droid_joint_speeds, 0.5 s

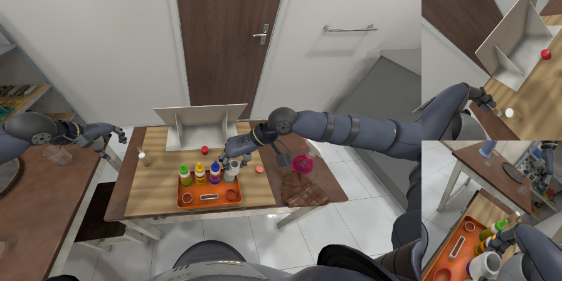R joints 78 58 -90 124 94 -51 -25, 392 -113 233, 0 0 -100, 8 100 0, 31, tips 15 22 124, 24 70 126, 6 68 126, -10 42 56, -22 42 51. L joints 73 80 -78 122 71 -53 24, 479 301 268, 0 0 -100, -92 39 0, 60, tips 15 -9 125, 24 -84 126, 6 -84 126, -10 -40 66, -21 -39 59. Torso joints 746. Base. Camera 126 -7 703, 63 -6 -77, -9 -100 0

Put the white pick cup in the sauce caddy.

[-0.26, 0.01, -0.16, -0.01, -0.27, 0.22, -0.11, 0.83, 0.000, 0.000, 0.000, 0.000, 0.000, 0.000, 0.000, 0.000, 0.000, 0.000, 0.000, 0.000, 0.000, 0.000, 0.000, 0.00, 0.00, 0.00, 0.00, 0.00, 0.00, 0.00, 0.38, 0.000, 0.000, 0.000, 0.000, 0.000, 0.000, 0.000, 0.000, 0.000, 0.000, 0.000, 0.000, 0.000, 0.000, 0.000, 0.000, 0.000, 0.000, 0.000]
